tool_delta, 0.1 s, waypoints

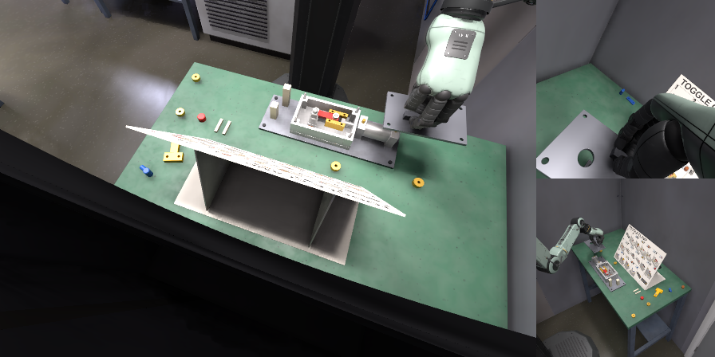R 301 414 320, 1 100 -2, -27 -2 -96, 8, tips 19 42 149, 31 69 150, 9 69 150, -14 52 67. Base. Camera 1405, -1 92 40, 100 1 0

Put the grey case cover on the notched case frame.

R496500501501501483492t503530488i497487495m499485493r500499501 B499500500
